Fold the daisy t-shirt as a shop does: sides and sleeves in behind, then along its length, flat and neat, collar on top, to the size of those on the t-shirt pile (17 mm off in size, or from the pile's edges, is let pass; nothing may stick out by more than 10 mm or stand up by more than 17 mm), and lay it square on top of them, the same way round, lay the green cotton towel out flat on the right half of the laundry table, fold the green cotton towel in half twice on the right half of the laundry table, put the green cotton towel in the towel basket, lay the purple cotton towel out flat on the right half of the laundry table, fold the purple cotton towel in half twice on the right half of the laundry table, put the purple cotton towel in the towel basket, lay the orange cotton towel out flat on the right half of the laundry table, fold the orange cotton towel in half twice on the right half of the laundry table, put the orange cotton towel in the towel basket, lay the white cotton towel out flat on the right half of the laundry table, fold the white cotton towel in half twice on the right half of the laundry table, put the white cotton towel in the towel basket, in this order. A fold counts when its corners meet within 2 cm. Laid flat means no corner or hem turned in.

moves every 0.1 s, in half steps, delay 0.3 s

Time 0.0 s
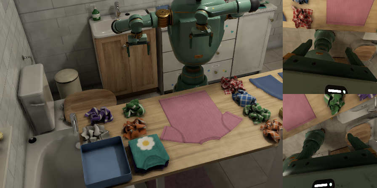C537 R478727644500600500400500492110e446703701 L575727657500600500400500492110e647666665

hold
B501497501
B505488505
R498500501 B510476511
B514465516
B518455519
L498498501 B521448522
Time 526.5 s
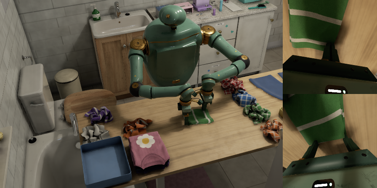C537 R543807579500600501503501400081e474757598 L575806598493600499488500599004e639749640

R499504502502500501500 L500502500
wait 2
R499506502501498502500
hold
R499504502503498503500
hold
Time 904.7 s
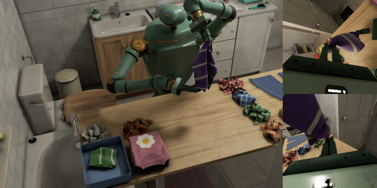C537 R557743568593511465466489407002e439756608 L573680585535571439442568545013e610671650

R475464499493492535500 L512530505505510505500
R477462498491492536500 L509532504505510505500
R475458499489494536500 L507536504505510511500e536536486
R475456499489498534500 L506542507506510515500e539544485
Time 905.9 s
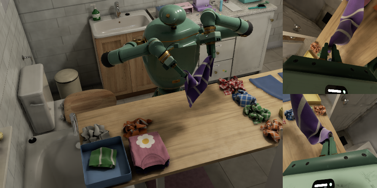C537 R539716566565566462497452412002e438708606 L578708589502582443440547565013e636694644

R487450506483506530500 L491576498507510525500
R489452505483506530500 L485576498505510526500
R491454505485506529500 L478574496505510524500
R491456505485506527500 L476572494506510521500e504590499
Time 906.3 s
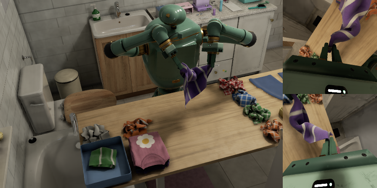C537 R535704567547575453508443418002e444695608 L577723589484584448440533572013e643711642

R493466504487506520500 L478558496505508517500
R494478502492504515500 L485540498501506512500
R497490503496502507500 L492518500500502506500
R499496502 L498506501501500502500
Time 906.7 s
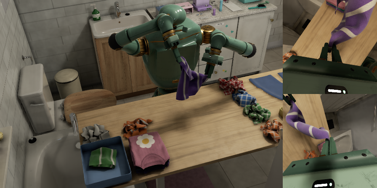C537 R533695568529577443517437424002e451684612 L573739588466582454440520578013e646729642

hold
hold
hold
hold
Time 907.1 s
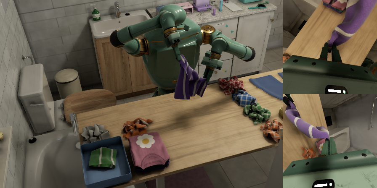C537 R532693568525576440519436426002e454681613 L572743587462581454441517579013e646736643

L505492505499500502523
L515486508500502506500
L523482516499502511500
L525484522499502517500
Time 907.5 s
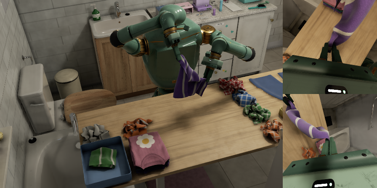C537 R532693568525577441519436425002e454681613 L572743587462581454441517579013e646736643

L513492525496500524500
L497506528493498527500
L482524526493496527500
L473538522493496527500e501578533
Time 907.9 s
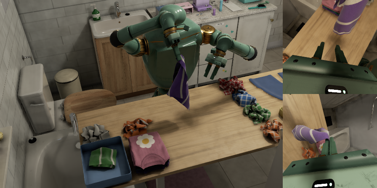C537 R532693568525577441519436425002e454681613 L576739591454576454440512579036e650738648

L466546518494496522500e492580529
L465546516495496518500e487572527
L468538513496498514500e488558522
L476526511496498509500
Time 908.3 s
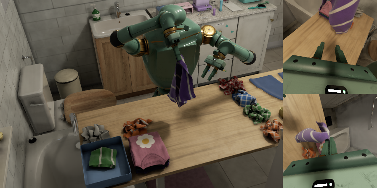C537 R532693568525577441519436425002e454681613 L572745596442563449436504577036e653751655

L487514506
L497504503501500502500
hold
hold
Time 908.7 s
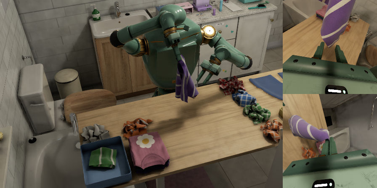C537 R532693568525577441519436425002e454681613 L567753598437556446435500576036e651763660

hold
hold
hold
hold
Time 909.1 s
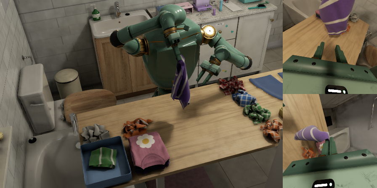C537 R532693568525577441519436425002e454681613 L567753598437556446435499576036e651764660

hold
hold
hold
hold
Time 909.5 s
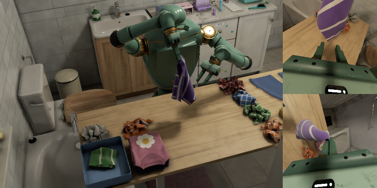C537 R532693568525577441519436425002e454681613 L567753598437556446435499576036e651764660

hold
hold
hold
hold
